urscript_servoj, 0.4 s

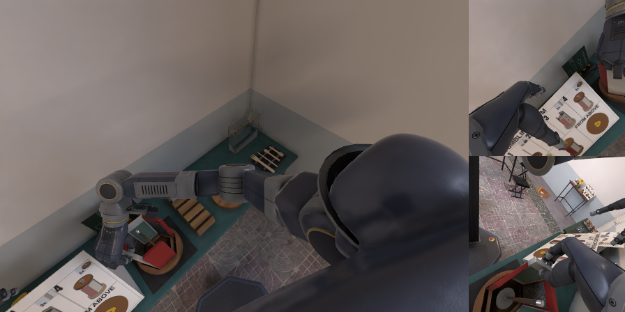R joints -9 49 -59 57 77 -78 -79, 375 145 243, 0 2 -100, -64 77 2, 5, tips 16 36 124, 23 56 126, 6 56 125, -10 43 56, -22 41 51. L joints 18 3 31 125 26 -101 -38, 341 360 344, 0 0 -100, -100 -1 0, 96, tips 15 12 123, 21 -106 124, 4 -106 125, -13 -107 122, -28 -104 102. Torso joints 792. Base. Camera 95 -41 886, 50 -34 -79, -56 -83 0
servoj([-0.1625, 0.8493, -1.0369, 0.9933, 1.3494, -1.3662, -1.3868]) # right
rq_move(241) # right
set_thumb([0.016, 0.036, 0.124]) # right
set_index([0.023, 0.056, 0.126]) # right
set_middle([0.006, 0.056, 0.125]) # right
set_ring([-0.010, 0.043, 0.056]) # right
set_little([-0.022, 0.041, 0.051]) # right
servoj([0.3203, 0.0555, 0.5381, 2.1848, 0.4550, -1.7568, -0.6605]) # left
rq_move(0) # left
set_thumb([0.015, 0.012, 0.123]) # left
set_index([0.021, -0.106, 0.124]) # left
set_middle([0.004, -0.106, 0.125]) # left
set_ring([-0.013, -0.107, 0.122]) # left
set_little([-0.028, -0.104, 0.102]) # left
set_torso([0.792])
set_base([0.000, 0.000, 0.0000])

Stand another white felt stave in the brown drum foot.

servoj([-0.1762, 0.8500, -1.0349, 0.9634, 1.3562, -1.3677, -1.4318]) # right
rq_move(255) # right
set_thumb([0.018, 0.049, 0.120]) # right
set_index([0.022, 0.047, 0.123]) # right
set_middle([0.006, 0.051, 0.122]) # right
set_ring([-0.010, 0.042, 0.056]) # right
set_little([-0.021, 0.041, 0.051]) # right
set_base([0.000, 0.000, -0.0002])
